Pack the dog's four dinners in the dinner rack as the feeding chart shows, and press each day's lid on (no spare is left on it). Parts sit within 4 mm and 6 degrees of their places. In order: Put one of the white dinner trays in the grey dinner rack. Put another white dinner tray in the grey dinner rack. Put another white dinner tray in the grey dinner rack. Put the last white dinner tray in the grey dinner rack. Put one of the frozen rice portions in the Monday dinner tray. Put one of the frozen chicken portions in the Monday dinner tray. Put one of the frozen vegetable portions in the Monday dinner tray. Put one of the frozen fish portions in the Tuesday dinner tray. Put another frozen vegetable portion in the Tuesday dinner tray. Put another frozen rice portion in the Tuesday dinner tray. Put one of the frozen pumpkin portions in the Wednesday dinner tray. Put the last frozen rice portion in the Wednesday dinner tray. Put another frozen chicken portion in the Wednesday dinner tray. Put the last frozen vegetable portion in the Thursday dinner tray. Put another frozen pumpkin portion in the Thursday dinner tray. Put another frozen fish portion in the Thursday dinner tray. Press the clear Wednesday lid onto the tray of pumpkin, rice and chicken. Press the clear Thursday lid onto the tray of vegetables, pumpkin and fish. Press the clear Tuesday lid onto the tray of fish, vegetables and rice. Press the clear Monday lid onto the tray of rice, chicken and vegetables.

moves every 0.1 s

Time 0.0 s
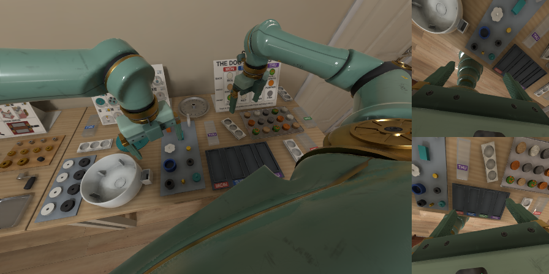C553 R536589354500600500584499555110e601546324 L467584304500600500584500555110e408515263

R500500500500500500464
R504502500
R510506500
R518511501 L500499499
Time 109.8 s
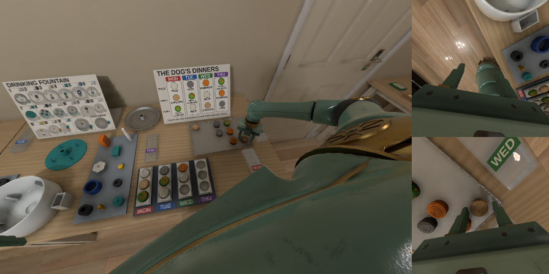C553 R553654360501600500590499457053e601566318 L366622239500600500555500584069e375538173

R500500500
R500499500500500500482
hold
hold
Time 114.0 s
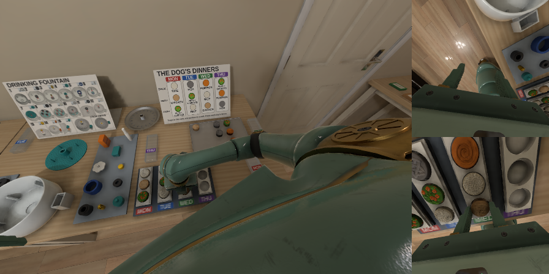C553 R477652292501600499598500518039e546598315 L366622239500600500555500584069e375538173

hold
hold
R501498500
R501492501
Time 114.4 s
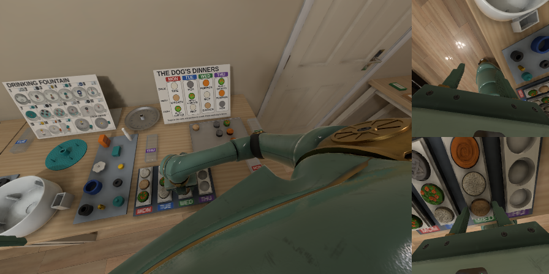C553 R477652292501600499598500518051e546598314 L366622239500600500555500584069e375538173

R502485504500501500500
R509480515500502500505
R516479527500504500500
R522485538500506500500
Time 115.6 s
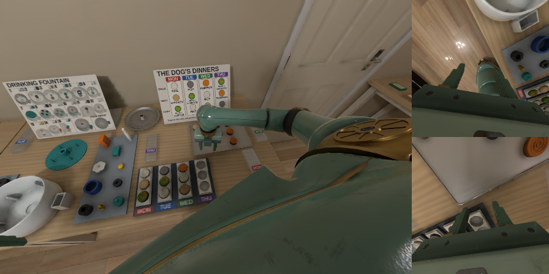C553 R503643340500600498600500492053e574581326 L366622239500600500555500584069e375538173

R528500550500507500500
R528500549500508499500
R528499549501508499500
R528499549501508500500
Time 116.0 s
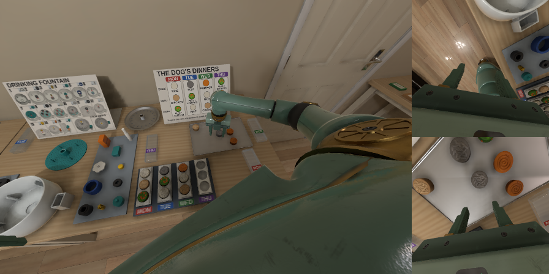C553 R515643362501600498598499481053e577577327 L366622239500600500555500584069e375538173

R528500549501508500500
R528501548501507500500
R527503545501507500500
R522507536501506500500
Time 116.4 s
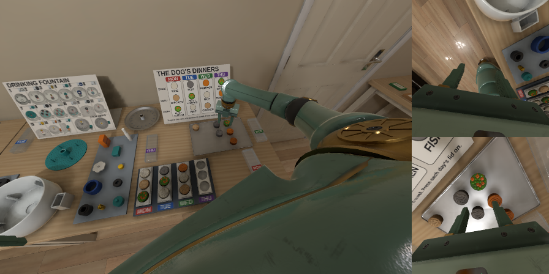C553 R527643382500600498595499470053e574575330 L366622239500600500555500584069e375538173

R516509527501504499500
R508508516501502499500
R503507507
hold
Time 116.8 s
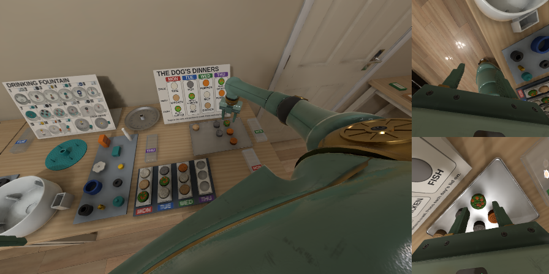C553 R532647390501600498594499466053e568575331 L366622239500600500555500584069e375538173

R499501500501500500500
hold
hold
R499507500
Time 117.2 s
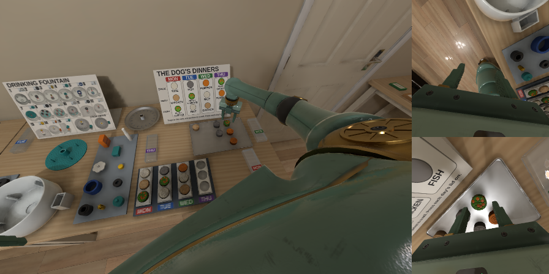C553 R532647391501600499594499466053e568575331 L366622239500600500555500584069e375538173

R498514501
R498515501
R499513500
R500509500501500500500
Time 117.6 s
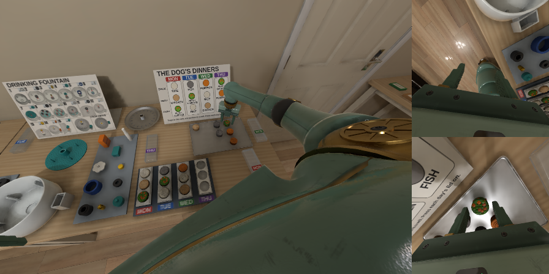C553 R531653391501600499594499466053e564577331 L366622239500600500555500584069e375538173

R500505500
hold
hold
R500500500500500500482
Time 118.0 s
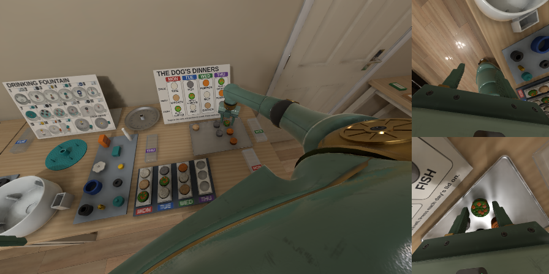C553 R531655391501600500594499466053e564578331 L366622239500600500555500584069e375538173

hold
R500499499
hold
R501498500
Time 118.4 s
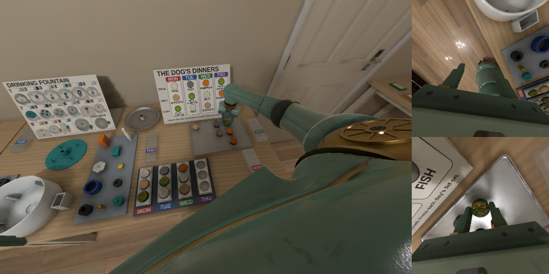C553 R531655391501600500594499466039e564578331 L366622239500600500555500584069e375538173

R501492500
R500484499
R496477492500498500500
R491473483500495500500
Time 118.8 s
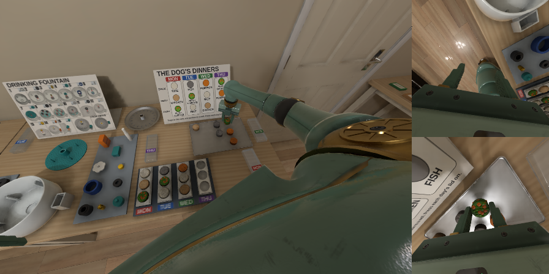C553 R530649390501600500595499467039e568576331 L366622239500600500555500584069e375538173

R484477470499493500500
R478485460499491500500
R475494455499490500500
R474499454499490500500
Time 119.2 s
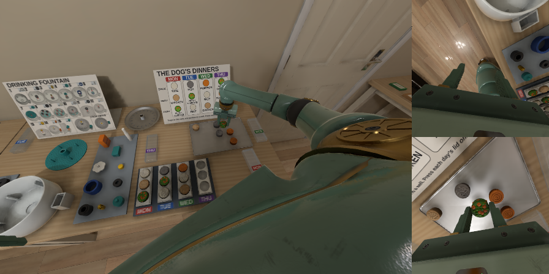C553 R522642375501600501598499479039e576575328 L366622239500600500555500584069e375538173

R475501453498490500500
R474501453499490501500
R474501452499490501500
R473500452499490500500
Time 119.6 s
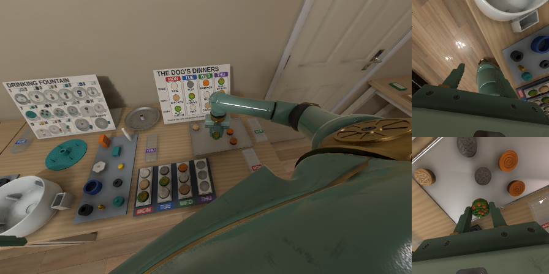C553 R511642355500600500600500494039e577578326 L366622239500600500555500584069e375538173

R474499452499490500500
R476499452499490500500e488513496
R477501453499490500500
R478503456500491500500
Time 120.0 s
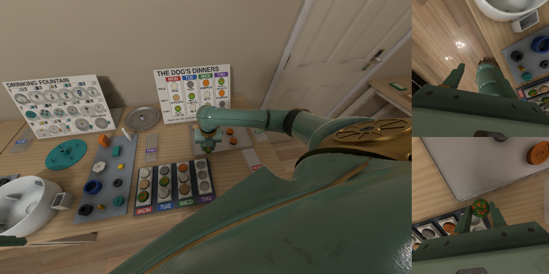C553 R501642334501600500600499509039e572583325 L366622239500600500555500584069e375538173

R481505463500492500500
R486507471499494500500
R492507482
R496506491
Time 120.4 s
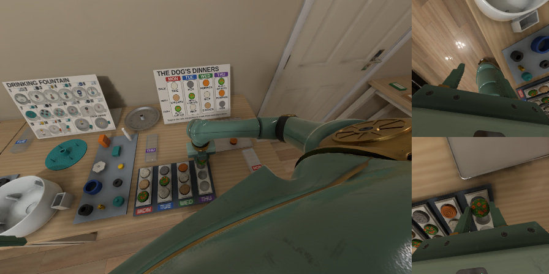C553 R495645322501600499598499517039e567587323 L366622239500600500555500584069e375538173

hold
hold
R500500500
hold
hold
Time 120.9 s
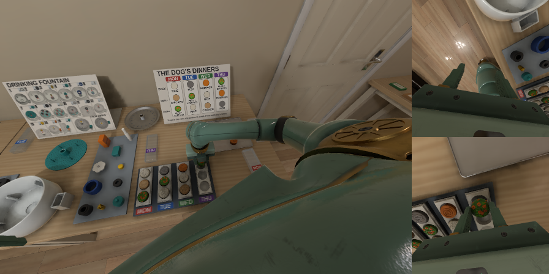C553 R494646321501600499598499517039e566588323 L366622239500600500555500584069e375538173

R500503498
R499507497
R499510498
R499512500
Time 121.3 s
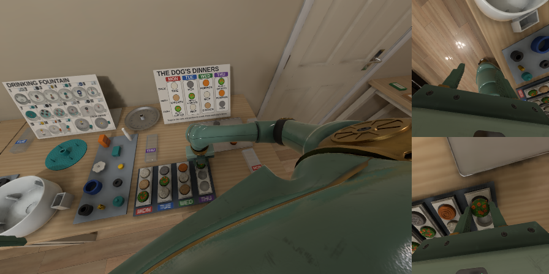C553 R494649320501600499598499517039e566589322 L366622239500600500555500584069e375538173

R500511500
R501509500500500500514
R501504499500500500512
hold
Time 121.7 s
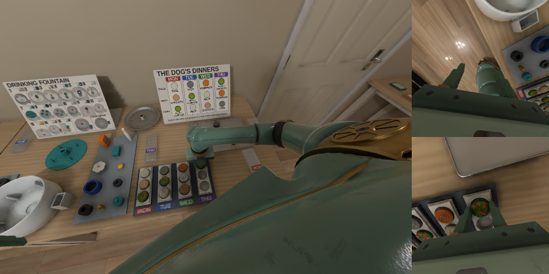C553 R494652320501600499598499517039e566590321 L366622239500600500555500584069e375538173

hold
hold
hold
R501500500
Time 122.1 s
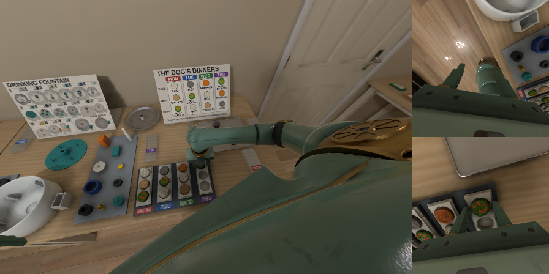C553 R494652320501600499598499517051e566590321 L366622239500600500555500584069e375538173

R501494500
R504486502
R511480509500500500505
R520479517
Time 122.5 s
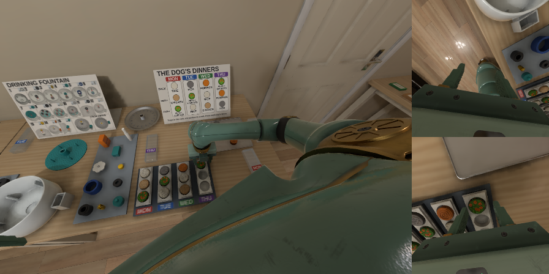C553 R496647322501600499598499517057e568588322 L366622239500600500555500584069e375538173

R530484525500500500496
R538491530
R540497532
R540499533
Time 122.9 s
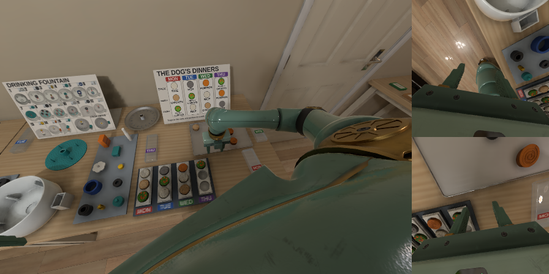C553 R512642336501600499598499517053e581579324 L366622239500600500555500584069e375538173

R540499533
R539499533
R538501532
R536503530
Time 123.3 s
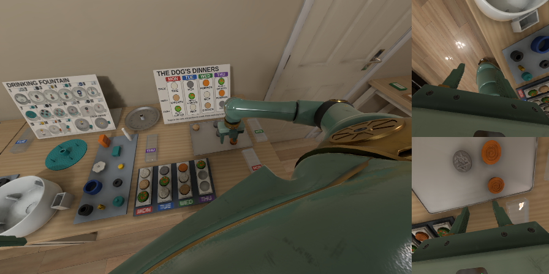C553 R527643348501600499598499517053e592571322 L366622239500600500555500584069e375538173

R530505525
R523508519
R514509511
R507508505
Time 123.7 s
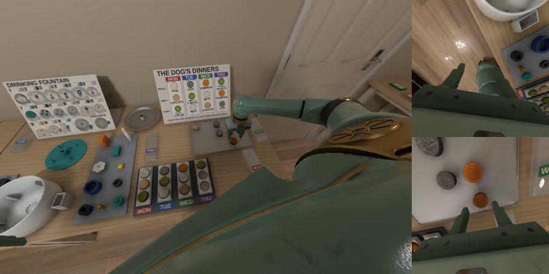C553 R537646357501600499598499517053e595569321 L366622239500600500555500584069e375538173

hold
hold
hold
hold
R500508500500499500500
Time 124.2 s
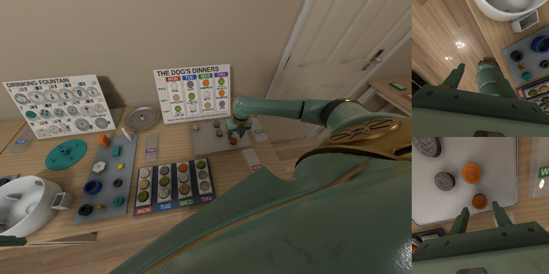C553 R538647357501600499598499517053e595569321 L366622239500600500555500584069e375538173

R500515500501499501500
R500516500
R500512501
R501508501e497508497
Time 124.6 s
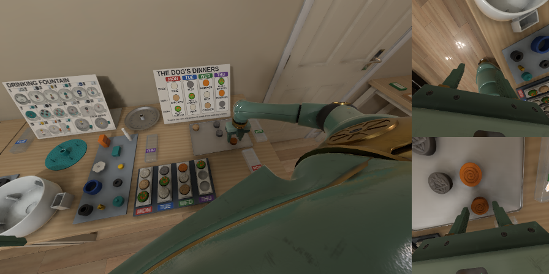C553 R538652357500600500598500518053e594572320 L366622239500600500555500584069e375538173

R501505500
hold
hold
hold
R500500500500500500482
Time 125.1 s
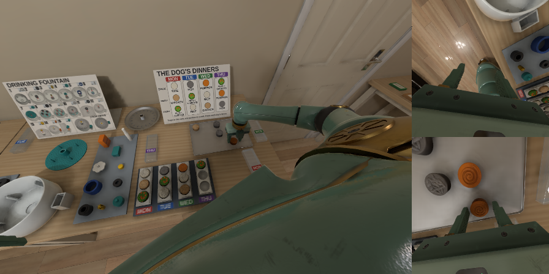C553 R538654358500600500598500518053e593574319 L366622239500600500555500584069e375538173

hold
hold
hold
R500496499
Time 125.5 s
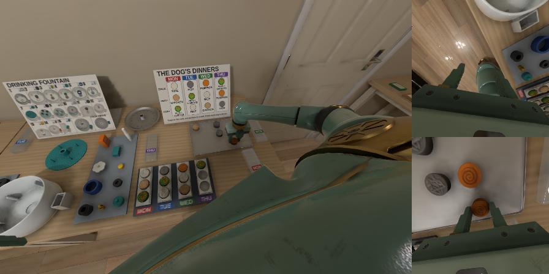C553 R538654358500600500598500518040e593574319 L366622239500600500555500584069e375538173

R499488499
R497480497
R493474491
R484475481
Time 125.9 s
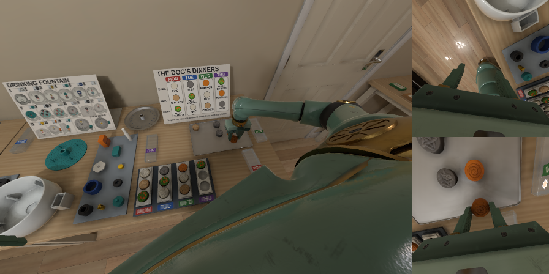C553 R536645355500600501598500518040e595570320 L366622239500600500555500584069e375538173

R475482470
R469490463
R467495462
R466498461
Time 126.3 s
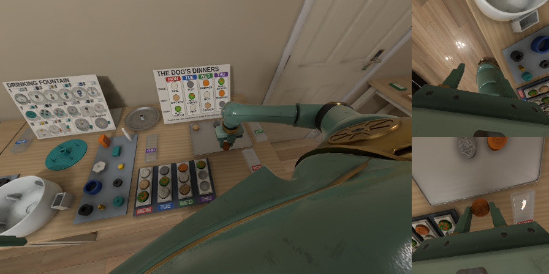C553 R523642339500600500598500518040e592572321 L366622239500600500555500584069e375538173

R466499460499500500500
R467500460
R467500460
R467501461
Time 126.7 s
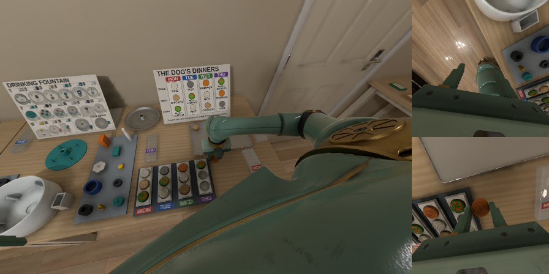C553 R508642322500600500598500518040e582581322 L366622239500600500555500584069e375538173

R469502463
R473503468
R478505475
R484507483
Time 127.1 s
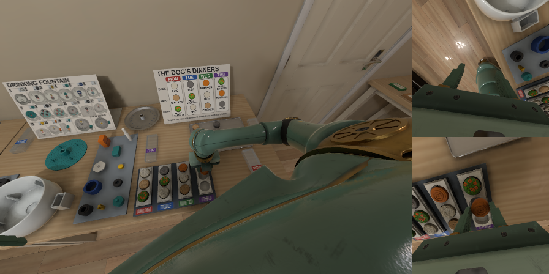C553 R497644310500600500598500518040e570588321 L366622239500600500555500584069e375538173

R492507490
R497505496
hold
hold
hold
